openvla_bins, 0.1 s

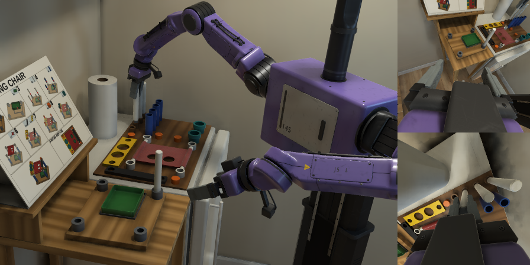R -255 -155 1929, -26 82 51, 45 -36 82, 20. L 23 123 1108, -65 23 72, 66 -28 69, 94. Base. Camera 1735, 7 -90 -44

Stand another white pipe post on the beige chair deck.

130 120 117 128 126 127 0 128 128 128 128 128 128 255 128 128 128
